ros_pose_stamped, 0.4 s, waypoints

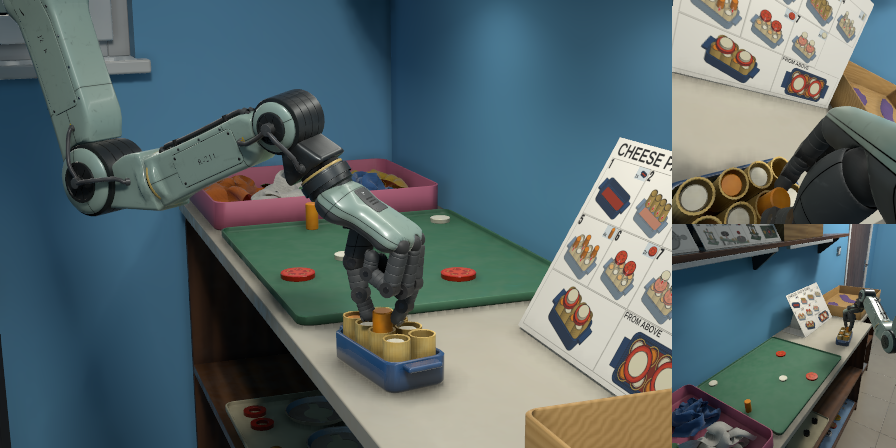R 234 -552 89, -3 1 -100, 40 -92 -2, 10, tips 21 34 149, 21 72 151, 8 54 76, -13 52 67. Base. Camera -686 -1455 501, 66 71 -23, 73 -68 -2
pose: {position: {x: 0.2338, y: -0.5519, z: 0.0893}, orientation: {x: -0.979, y: -0.203, z: 0.012, w: 0.009}}
gripper: {position: 0.0104}
thumb: {thumb_x: 0.0205, thumb_y: 0.0338, thumb_z: 0.1490}
index: {index_x: 0.0210, index_y: 0.0724, index_z: 0.1506}
middle: {middle_x: 0.0085, middle_y: 0.0543, middle_z: 0.0761}
ring: {ring_x: -0.0134, ring_y: 0.0519, ring_z: 0.0671}
base: {forward: 0.0000, left: 0.0000, turn_left: 0.000}

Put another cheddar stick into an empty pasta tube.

pose: {position: {x: 0.2338, y: -0.5509, z: 0.0834}, orientation: {x: -0.979, y: -0.203, z: 0.012, w: 0.008}}
gripper: {position: 0.0000}
thumb: {thumb_x: 0.0212, thumb_y: 0.0455, thumb_z: 0.1465}
index: {index_x: 0.0231, index_y: 0.0609, index_z: 0.1475}
middle: {middle_x: 0.0084, middle_y: 0.0545, middle_z: 0.0761}
ring: {ring_x: -0.0134, ring_y: 0.0520, ring_z: 0.0671}
